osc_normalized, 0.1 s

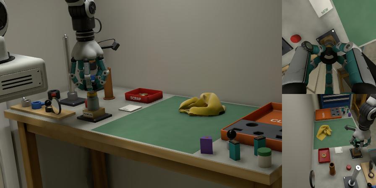R 487 209 115, 1 0 -100, -97 -24 -1, 40, tips 0 -28 146, 26 -9 145, 17 23 145, -17 22 145, -27 -9 146. Base. Camera -351 -1066 469, 61 75 -25, 76 -65 -8

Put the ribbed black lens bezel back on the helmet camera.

[0.000, 0.000, -0.019, 0.000, 0.000, 0.000, 0.68, 0.000, 0.000, 0.000, 0.000, 0.000, 0.000, 0.000, 0.000, 0.000, 0.000, 0.000, 0.000, 0.000, 0.000, 0.000, 0.000, 0.000, 0.000]
